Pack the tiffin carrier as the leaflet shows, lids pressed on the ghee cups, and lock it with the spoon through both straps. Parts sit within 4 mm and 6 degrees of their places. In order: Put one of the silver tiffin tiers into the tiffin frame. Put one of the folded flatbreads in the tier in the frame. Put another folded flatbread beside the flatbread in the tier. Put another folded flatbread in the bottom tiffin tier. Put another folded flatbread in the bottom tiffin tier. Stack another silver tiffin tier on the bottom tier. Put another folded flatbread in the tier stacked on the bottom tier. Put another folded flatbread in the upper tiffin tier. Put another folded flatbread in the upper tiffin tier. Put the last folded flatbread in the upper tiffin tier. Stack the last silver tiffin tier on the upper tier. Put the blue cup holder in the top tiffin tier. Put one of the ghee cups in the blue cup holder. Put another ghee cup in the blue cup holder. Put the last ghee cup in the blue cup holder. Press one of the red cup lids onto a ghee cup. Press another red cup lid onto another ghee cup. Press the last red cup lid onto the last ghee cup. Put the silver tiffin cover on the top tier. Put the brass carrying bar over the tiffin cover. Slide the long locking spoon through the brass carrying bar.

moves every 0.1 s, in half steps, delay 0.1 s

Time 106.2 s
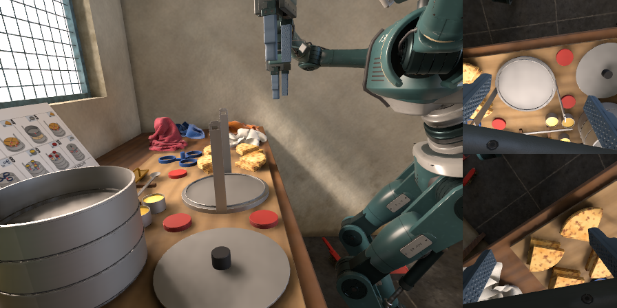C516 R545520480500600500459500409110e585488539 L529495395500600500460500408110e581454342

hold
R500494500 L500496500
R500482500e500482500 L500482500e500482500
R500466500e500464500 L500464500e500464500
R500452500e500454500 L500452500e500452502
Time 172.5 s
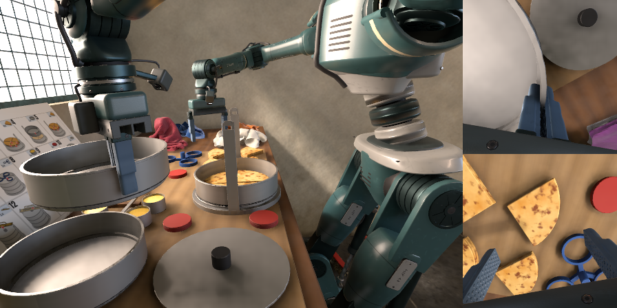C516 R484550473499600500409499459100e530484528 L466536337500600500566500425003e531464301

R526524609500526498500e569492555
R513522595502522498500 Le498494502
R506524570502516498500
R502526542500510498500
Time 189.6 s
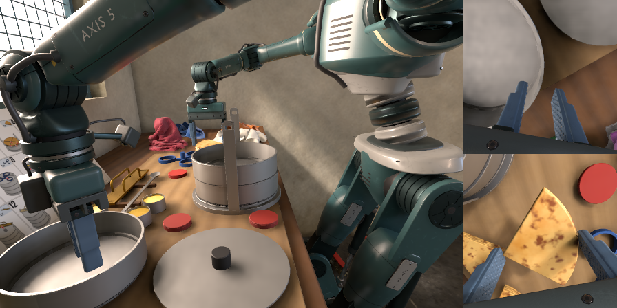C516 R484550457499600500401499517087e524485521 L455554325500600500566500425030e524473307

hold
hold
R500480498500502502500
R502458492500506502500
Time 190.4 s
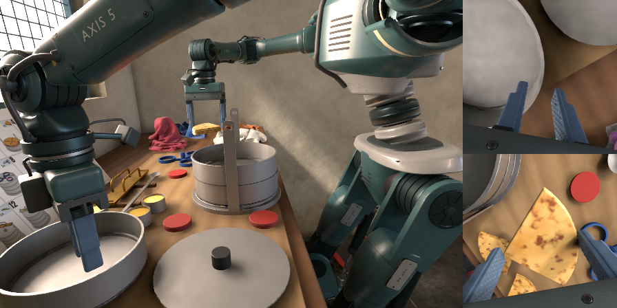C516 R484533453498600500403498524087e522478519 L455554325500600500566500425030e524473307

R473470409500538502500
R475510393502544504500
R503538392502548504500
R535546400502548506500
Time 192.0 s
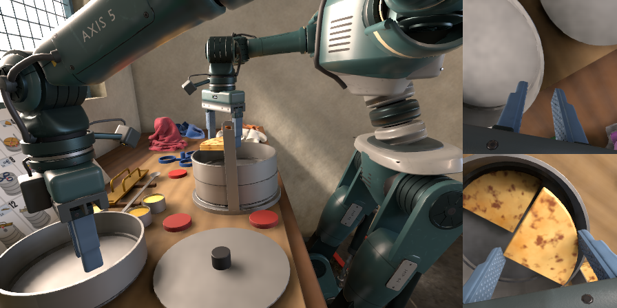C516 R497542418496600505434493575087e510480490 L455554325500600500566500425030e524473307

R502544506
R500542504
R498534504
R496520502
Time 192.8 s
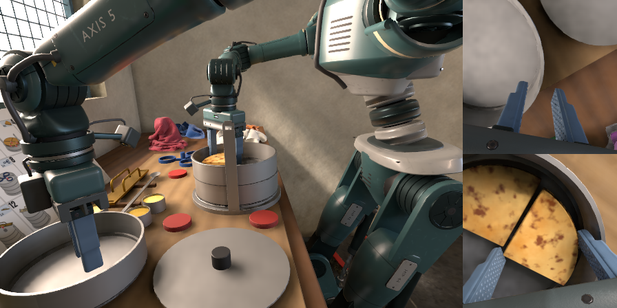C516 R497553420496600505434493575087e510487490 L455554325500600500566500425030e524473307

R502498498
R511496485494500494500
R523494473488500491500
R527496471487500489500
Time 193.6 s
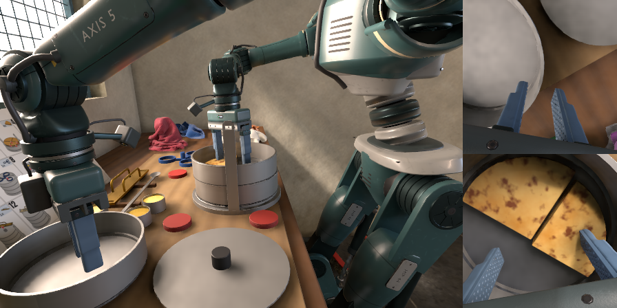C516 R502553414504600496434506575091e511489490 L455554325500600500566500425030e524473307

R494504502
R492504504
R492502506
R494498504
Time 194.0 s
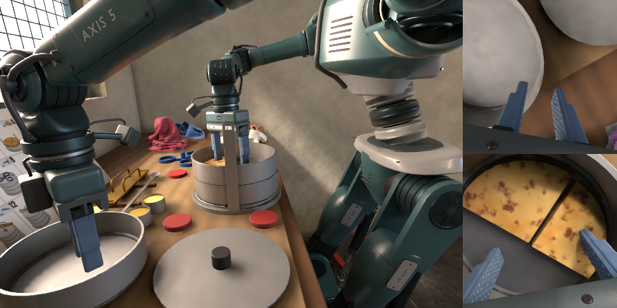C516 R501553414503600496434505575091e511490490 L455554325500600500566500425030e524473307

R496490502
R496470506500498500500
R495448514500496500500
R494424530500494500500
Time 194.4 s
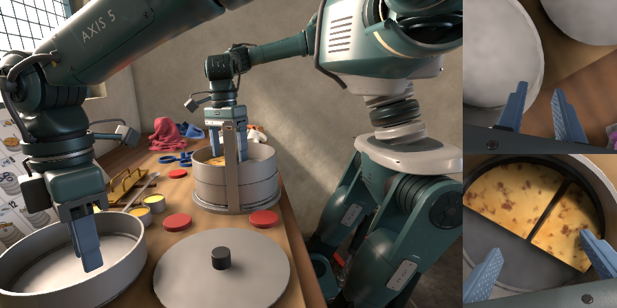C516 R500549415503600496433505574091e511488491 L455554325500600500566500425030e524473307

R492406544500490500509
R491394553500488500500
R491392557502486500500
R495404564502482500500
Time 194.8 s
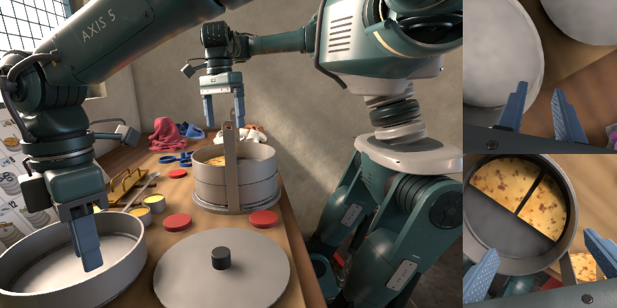C516 R498529425503600496428505569100e512478499 L455554325500600500566500425030e524473307

R504426576502478500500
R511460594502474500500
R517492607502472502500
R526528609502470502500
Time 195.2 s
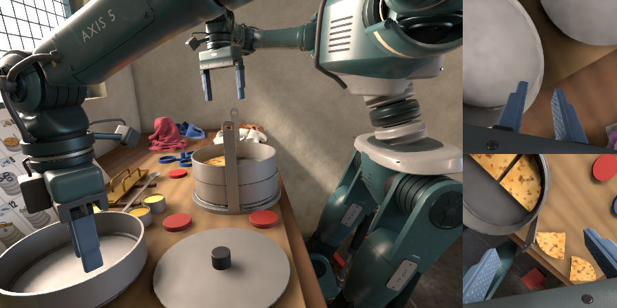C516 R499516442503600497417504556100e518471512 L455554325500600500566500425030e524473307

R531552605502472500500
R535566600502472500500
R535570598502474502500e586522578
R537576594502474502500
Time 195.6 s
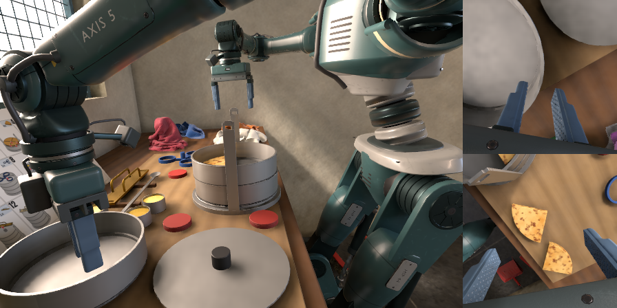C516 R506527464502600499407502537100e533477532 L455554325500600500566500425030e524473307

R535578588500474500500
R535580588500474500500
R533578590500474502500
R532572582502476502500
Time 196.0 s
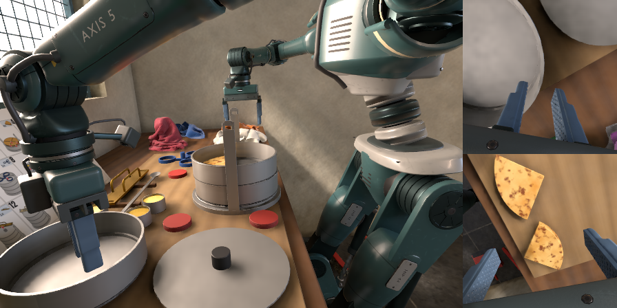C516 R513543484501600499402502519100e552481545 L455554325500600500566500425030e524473307

R528566573502480502500
R519552551500486502500
R510538532500492500500
R505524516500496500500
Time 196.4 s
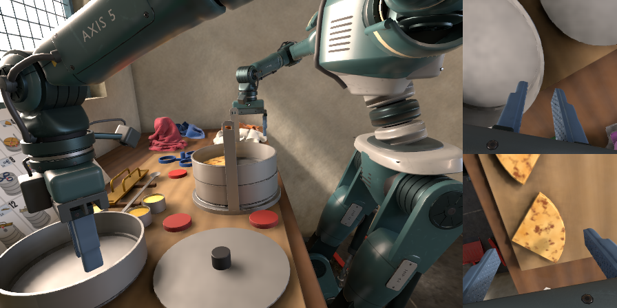C516 R518556497500600500400500506100e568482550 L455554325500600500566500425030e524473307

R502514506
hold
R500502500
hold
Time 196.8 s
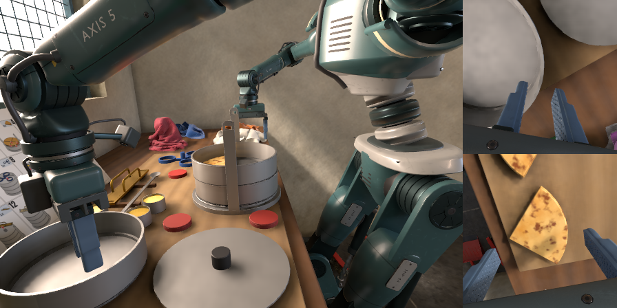C516 R519559499500600500400500505100e569483550 L455554325500600500566500425030e524473307

hold
R495488486500500500460
R490472468500500500460
R485454441500500500460
R484438419500500500460e427496476
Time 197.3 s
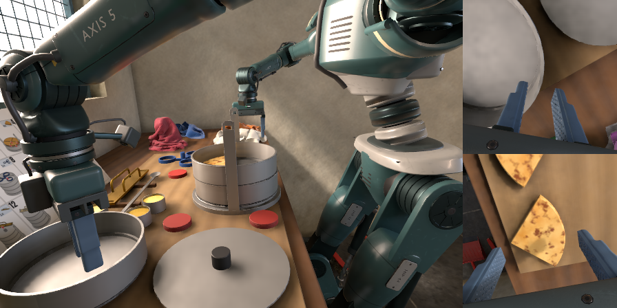C516 R518555494500600500400500505082e567483550 L455554325500600500566500425030e524473307

R479426405502500500460
R475420399502500500460
R469416397500502500460
R465414400
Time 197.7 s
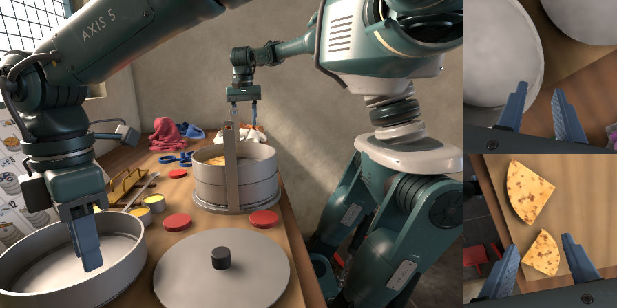C516 R513539474500600501400500505046e549482543 L455554325500600500566500425030e524473307

R465418400
R467422398e410462416
R467432402e423458412
R467446408
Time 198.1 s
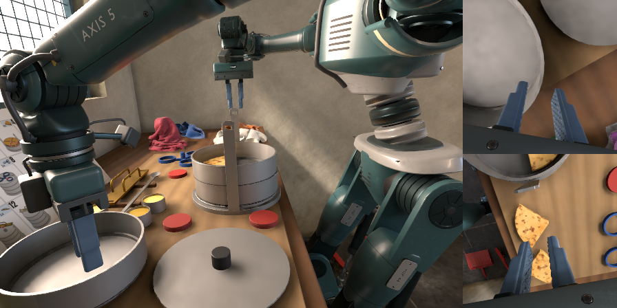C516 R505522452500600500400500506020e528476527 L455554325500600500566500425030e524473307

R469472411
R472496413
R474528425498502500500
R477556439
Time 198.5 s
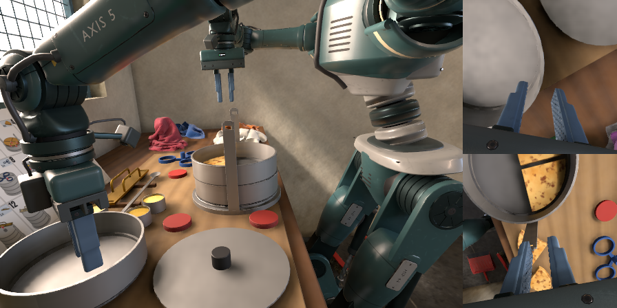C516 R499517433500600500400500506020e516471508 L455554325500600500566500425030e524473307

R479582451
R482598457
R488600469
R495594480
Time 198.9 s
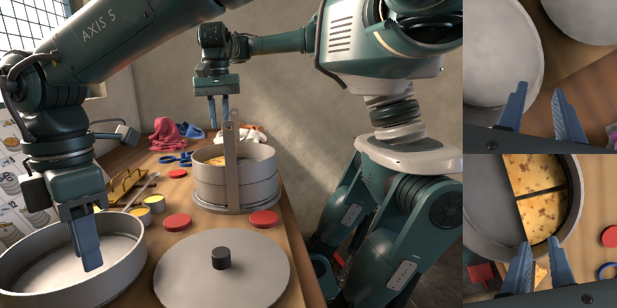C516 R495535423501600500400501507020e511479497 L455554325500600500566500425030e524473307

R497580490
R498564496
R498546500
R500534502
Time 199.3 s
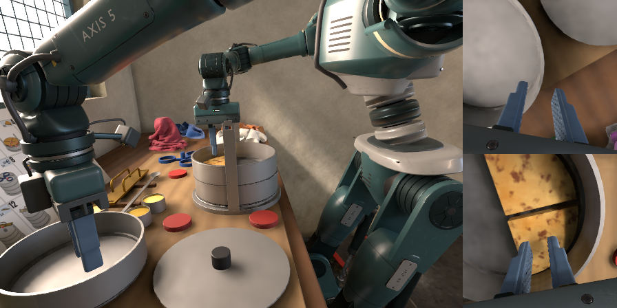C516 R494550421500600500400500507020e511488494 L455554325500600500566500425030e524473307

R502520502
R502510502
R502502500
R502502498
R502502496
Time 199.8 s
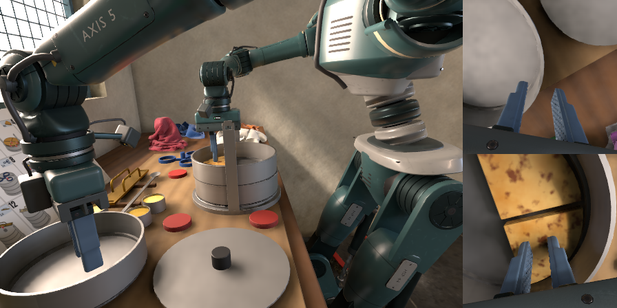C516 R495554421500600500400500507020e512490494 L455554325500600500566500425030e524473307

hold
R502500498
R502492498
R502476498
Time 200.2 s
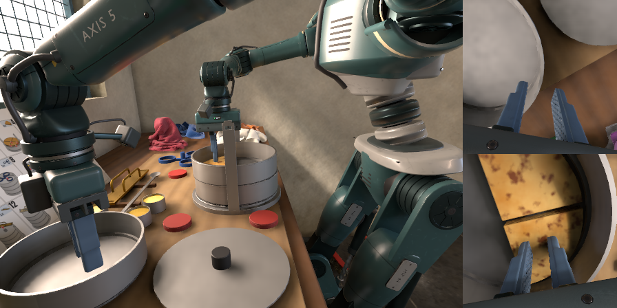C516 R495554421500600500400500507020e512490494 L455554325500600500566500425030e524473307

R500456500
R502434506
R505414514
R507398528
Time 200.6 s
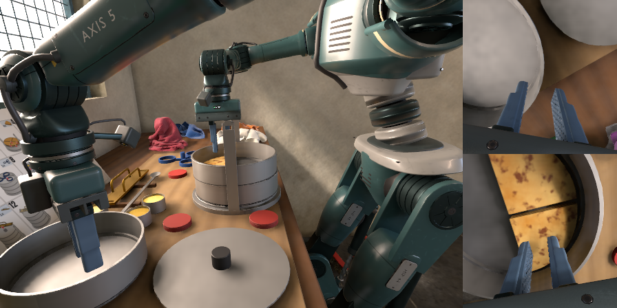C516 R495545421500600500400500507020e511486495 L455554325500600500566500425030e524473307

R510392540502498500540
R515402551502498500540
R521420561500500500540
R526452581500500498540
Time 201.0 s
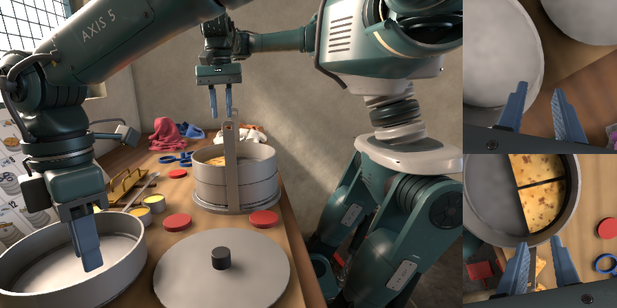C516 R497524429500600500400500506030e513475502 L455554325500600500566500425030e524473307

R529486597500500498540
R533522604502500498540e559510595
R537546606502500500540e571518597
R539564602500500500534
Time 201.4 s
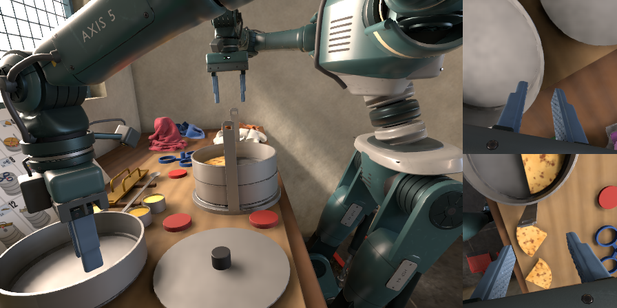C516 R503519448500600500400500506066e523473520 L455554325500600500566500425030e524473307

R537574600
R531576601
R527574601502498500500
R525576599
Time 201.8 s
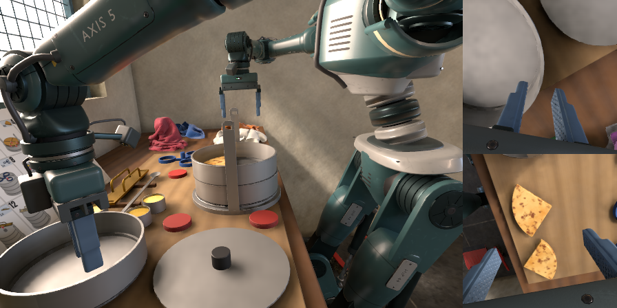C516 R511534469500600499400500506100e542480539 L455554325500600500566500425030e524473307

R527578595
R527574589
R526564579
R519550557
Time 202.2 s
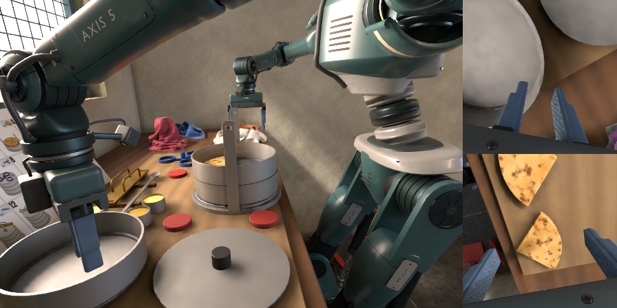C516 R517550490500600500400500505100e562483548 L455554325500600500566500425030e524473307

R512538535
R505524516
R500514504
hold
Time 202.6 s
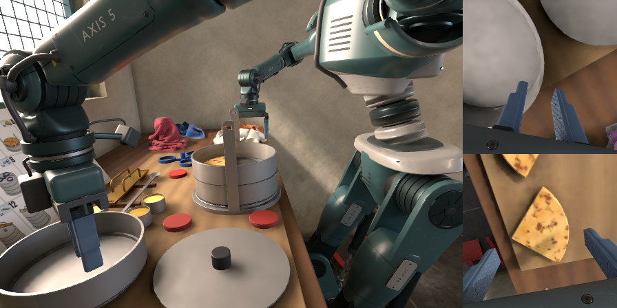C516 R520559498500600500400500505100e570483550 L455554325500600500566500425030e524473307

hold
hold
R500514502
R502532502
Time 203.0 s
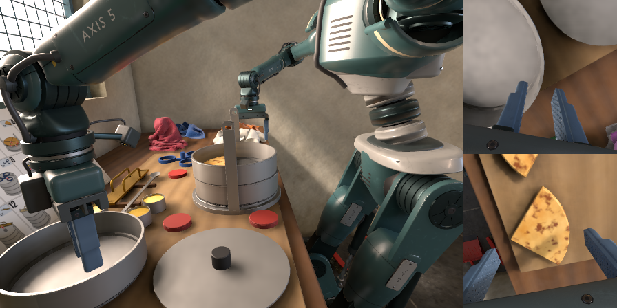C516 R520559498500600500400500505100e569483550 L455554325500600500566500425030e524473307

R502546502
R502550502
R502536500
R500520500500500500480
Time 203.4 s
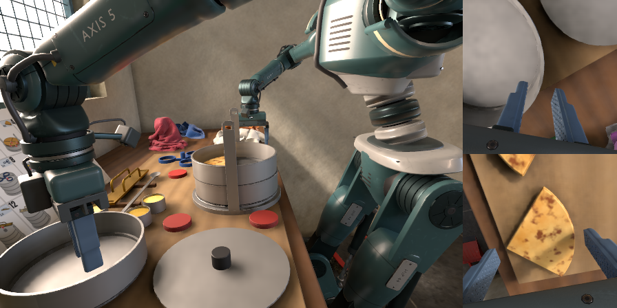C516 R520568499500600500400500505100e568485550 L455554325500600500566500425030e524473307

hold
hold
hold
hold
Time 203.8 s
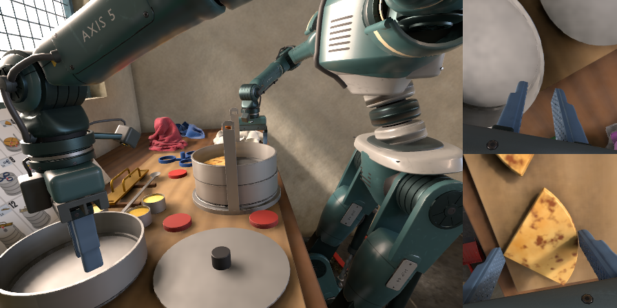C516 R520570499500600500400500505088e567486549 L455554325500600500566500425030e524473307

hold
R500498500
R500492498500500500490
R500480496500498500500
R499458484500490500500
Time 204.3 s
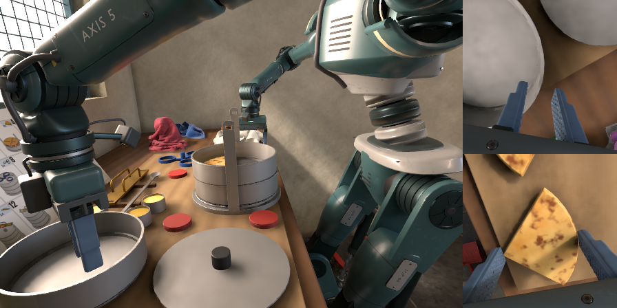C516 R520569498500600500400500505087e567486549 L455554325500600500566500425030e524473307

R498436468500478500500e488484499
R494422454500466500500e474482495
R491420446500460500500
R492438454500466500500
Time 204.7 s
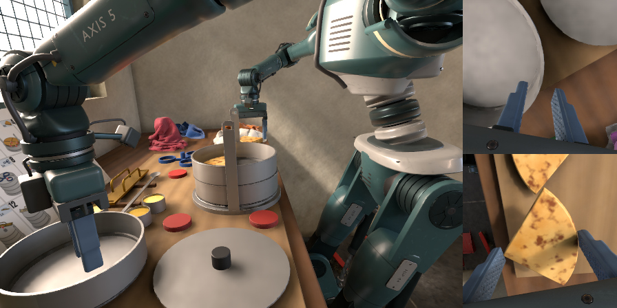C516 R519556491500600500401500486087e565483549 L455554325500600500566500425030e524473307

R494460470500476500500
R497482486
hold
hold
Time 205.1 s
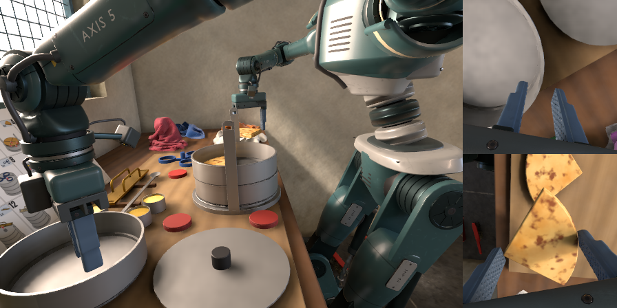C516 R518548486500600500404500472087e560482548 L455554325500600500566500425030e524473307

R500500500
R500496498500498500500
R499486488500490502500
R501470474498482502500
R498446452498468500500
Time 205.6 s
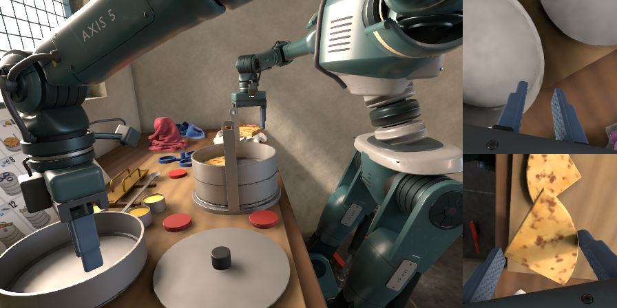C516 R518546484499600500405499468087e559482547 L455554325500600500566500425030e524473307

R493424432500456500500
R490410420500446502500
R490404416498442502500e415462450
R490406414498440500500e417456442
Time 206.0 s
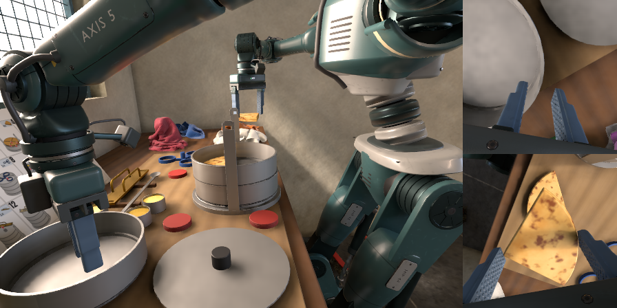C516 R517530470498600499422498438087e547479542 L455554325500600500566500425030e524473307

R487416411498438500500e416458430
R487440401498432500500
R489464392498426502500
R490484384498420500500
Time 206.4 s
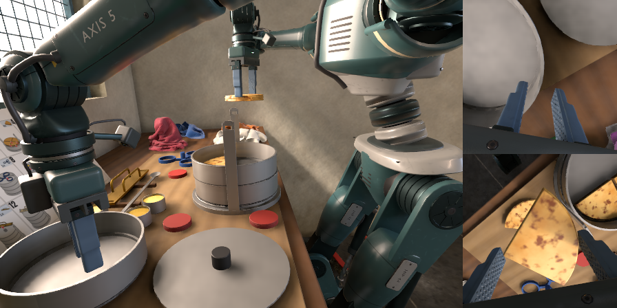C516 R514514450499600497459497409087e529471527 L455554325500600500566500425030e524473307

R488498380496416500500
R488514382496418500500
R488530388496422500500
R489554400496430500500e469524411
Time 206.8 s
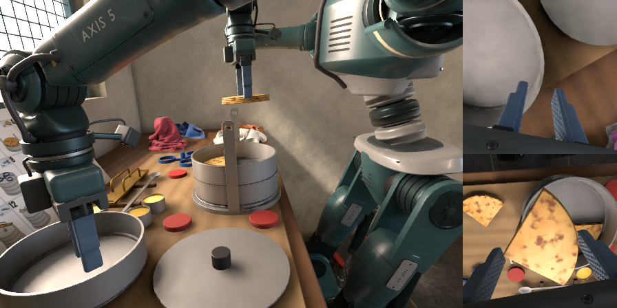C516 R512515425502600496518496402087e514471504 L455554325500600500566500425030e524473307

R490576414496438500500e480536423 Le498504500
R490586430496448500500
R491584442498458500500
R494570464498474500500
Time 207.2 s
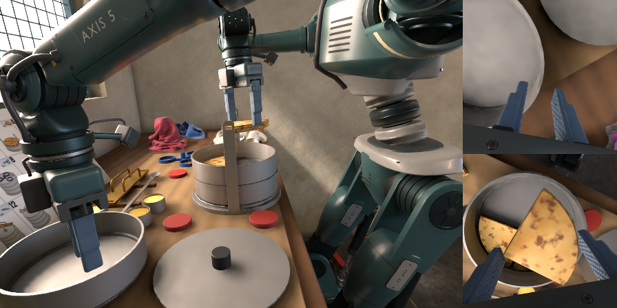C516 R510530408504600495558494419087e509478487 L455554325500600500566500425030e524473307

R497552484498488500500
R498532498498496502500
R498518502
R498506502500500500500
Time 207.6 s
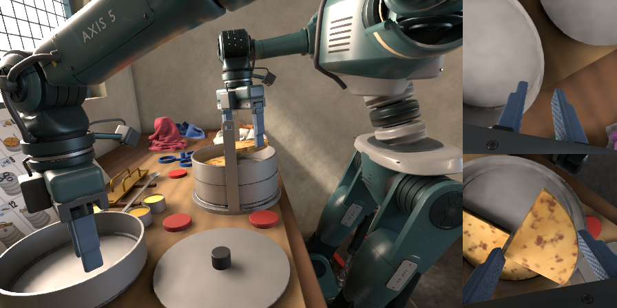C516 R509540404504600495566493425087e509484482 L455554325500600500566500425030e524473307

hold
hold
hold
R502510500
R502522500
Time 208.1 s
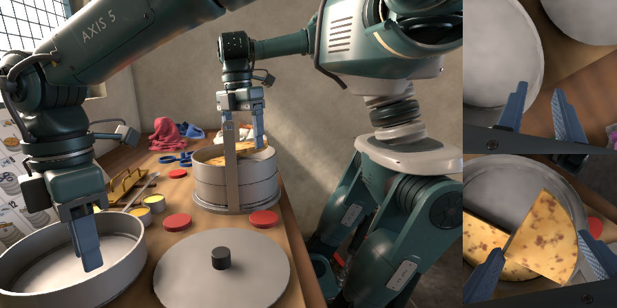C516 R509540404504600495566493425087e509484482 L455554325500600500566500425030e524473307

R504536498
R504544498
R504542498
R502532500
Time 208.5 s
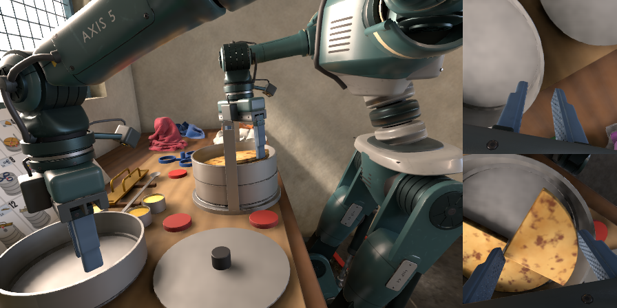C516 R510547404504600495566493425087e509488482 L455554325500600500566500425030e524473307

R500520500
R498512500
hold
R502502500500500500514
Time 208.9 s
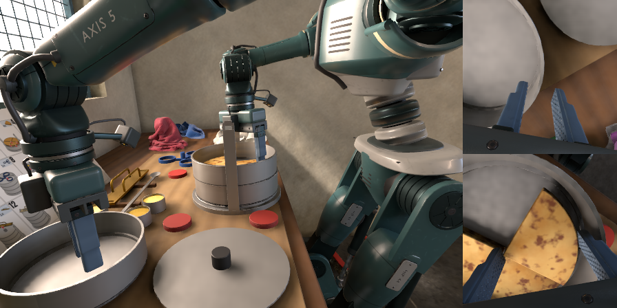C516 R510552404504600495566493425087e510490481 L455554325500600500566500425030e524473307

R502500500500500500504
R498500502
R487496515506500506500
R477492527513500511500
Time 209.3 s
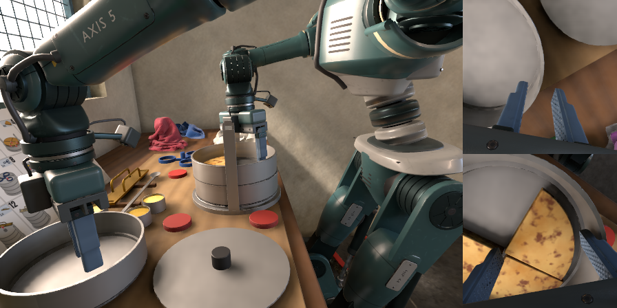C516 R510552404504600495566493425091e510491481 L455554325500600500566500425030e524473307

R475496529513500511500
R479504523510500509500
R489510515
R498512504
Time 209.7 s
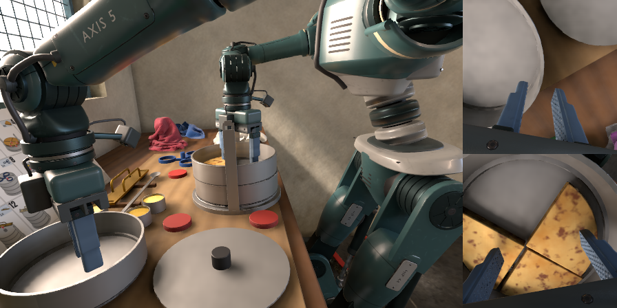C516 R505552409497600503566504425091e509487482 L455554325500600500566500425030e524473307

R502508498
R504504494
R504504492
R502502492
